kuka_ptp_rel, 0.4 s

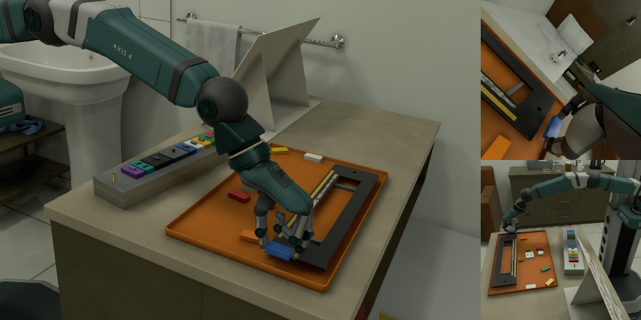R joints 93 69 39 35 -7, 35 -792 46, -7 0 -100, 5 -100 0, 21, tips 15 21 124, 16 71 125, 7 44 64. Torso joints 559. Base. Camera -537 -1017 475, 80 43 -43, 50 -87 6

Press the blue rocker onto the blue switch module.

PTP_REL {A1 0.00, A2 -9.90, A3 14.57, A4 -4.67, A5 0.00}
GRIP(6.2)
